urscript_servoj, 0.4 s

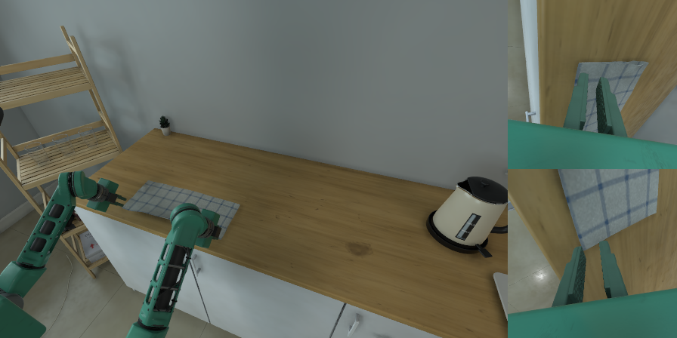R joints -2 -7 35 95 142 113 55, 548 -222 895, 51 0 -86, 86 0 51, 21. L joints -4 -5 31 97 141 114 56, 548 209 895, 51 0 -86, 86 0 51, 14. Torso joints 232. Base. Camera 73 -570 1655, 71 30 -63, 37 -93 -3
servoj([-0.0352, -0.1239, 0.6103, 1.6633, 2.4759, 1.9669, 0.9556]) # right
rq_move(202) # right
servoj([-0.0647, -0.0854, 0.5444, 1.7008, 2.4555, 1.9810, 0.9729]) # left
rq_move(221) # left
set_torso([0.232])
set_base([0.000, 0.000, 0.0000])

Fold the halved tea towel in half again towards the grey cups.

servoj([-0.0316, 0.0142, 0.7978, 1.4352, 2.2384, 2.3714, 0.7074]) # right
rq_move(118) # right
servoj([-0.0595, 0.0967, 0.6495, 1.5254, 2.1912, 2.4236, 0.6919]) # left
rq_move(118) # left
set_torso([0.234])
